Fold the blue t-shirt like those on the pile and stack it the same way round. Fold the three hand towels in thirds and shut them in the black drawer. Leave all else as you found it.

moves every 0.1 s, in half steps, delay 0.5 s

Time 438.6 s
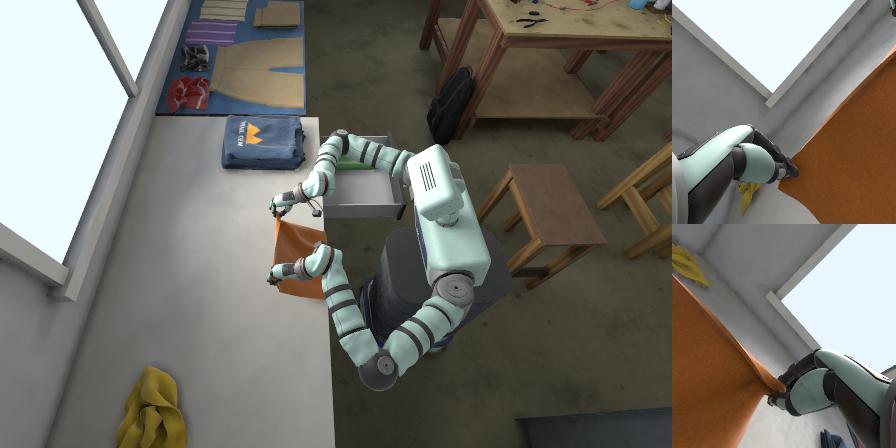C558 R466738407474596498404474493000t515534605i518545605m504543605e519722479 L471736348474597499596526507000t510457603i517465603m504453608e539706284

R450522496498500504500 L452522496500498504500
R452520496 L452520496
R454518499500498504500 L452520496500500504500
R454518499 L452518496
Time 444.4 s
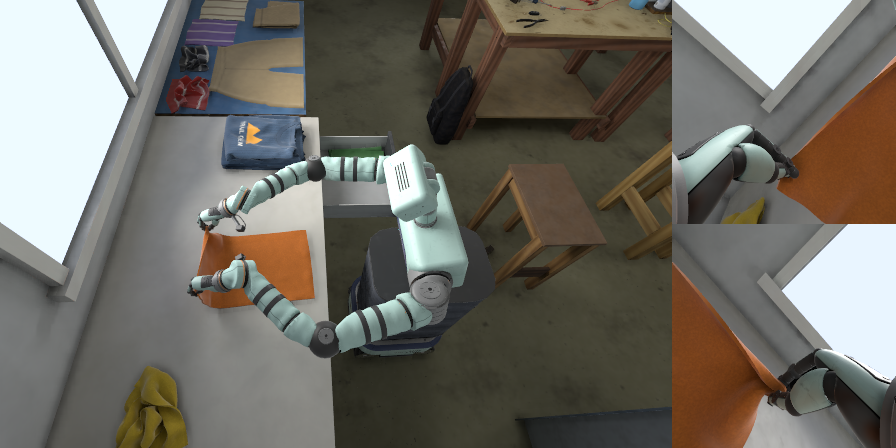C558 R407755402469595497406468489000t515534605i518545605m504543605e497731457 L414750344466594496593535511000t510457603i517466602m503453608e510721302

R548498508e510504531 L552498506500498504500
R548504508500498500500 L554506506500500504500
R548508506 L554514506500498504500
R546516505500498502500 L552520508498498504500
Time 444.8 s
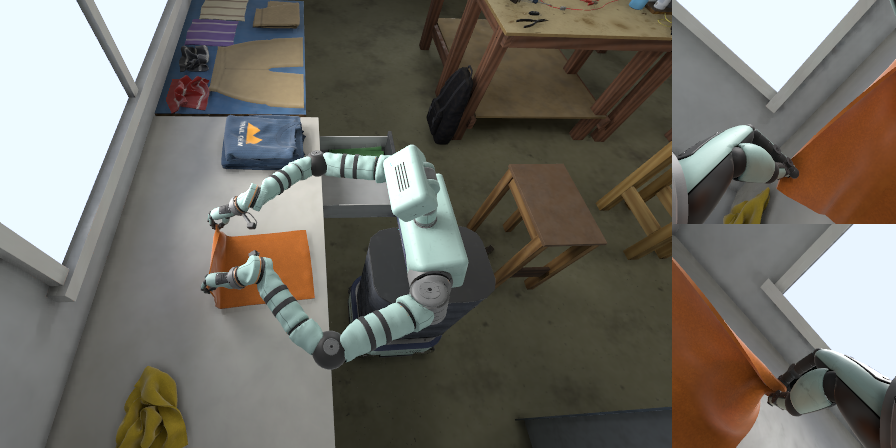C558 R416753404469595496406469488000t515534605i518545605m504543605e499733465 L425748346463593495592537512000t510457603i517466602m503453608e513719295

R544520505 L549524510498498504500
R542520505500498502500 L546526507500498504500
R540520505 L544526505500500504500
R538520505 L540528505500500504500e507516492
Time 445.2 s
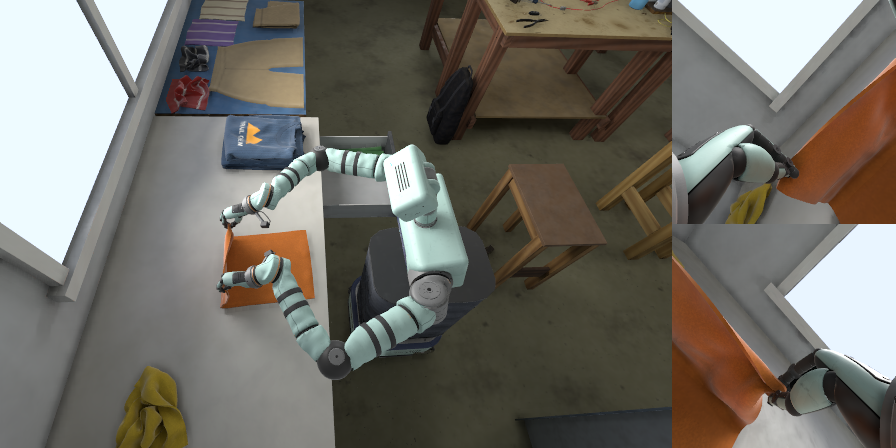C558 R426754405468595496406468487000t515534605i518545605m504542605e502735472 L436750347460591495590540513000t510457603i517466602m503453608e516721289

R536522505 L538530505i498516490
R534526505 L534530505500500502500
R530526502 L532534506498500502500
R526526502 L530532506498500502500
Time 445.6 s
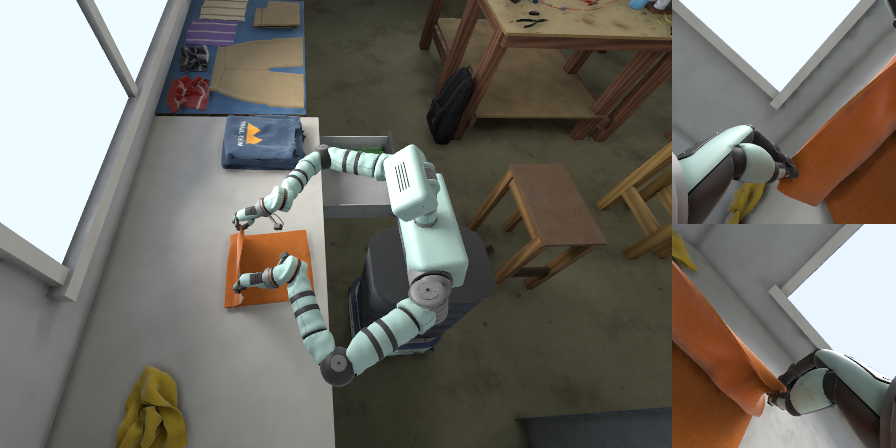C558 R434759406466594495407466486000t515534605i518545605m504542605e504738476 L444755348457590494589543514000t510457603i517466602m503453608e518724287

R524526502 L526532504500500502500
R522524504 L524530504500500504500
R520524503e507510509 L522528502
R516522503 L520526502500500504500e502518500
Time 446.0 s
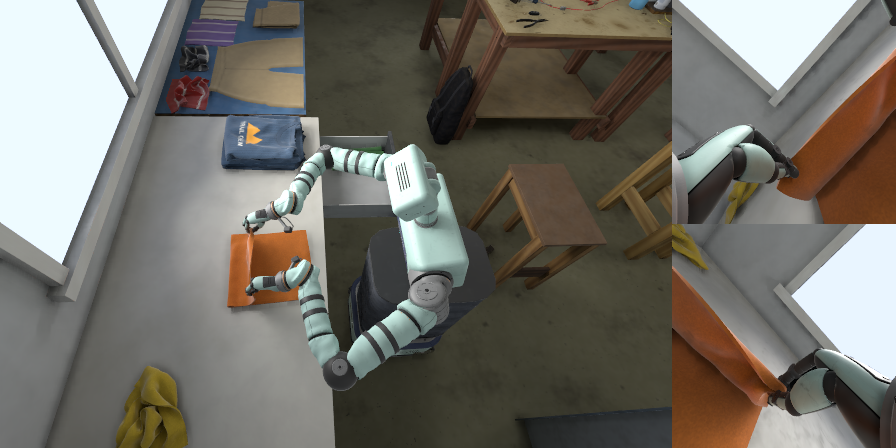C558 R441765407466594495407466486000t515534605i518545605m504542605e507742480 L452762349455589493588546514000t510457603i517465602m503453608e519728285

R512520501 L518524501500500506500e502516502
R508512501 L512514501
hold
R504498500
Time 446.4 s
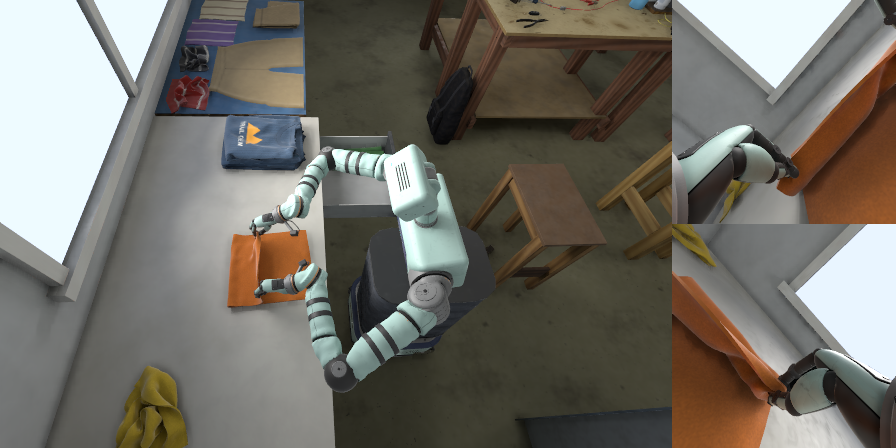C558 R446771408466594495407466486000t515534605i518545605m504542605e509746482 L457770350453588493587548513000t510457603i517465602m503453608e520734285

hold
hold
hold
hold
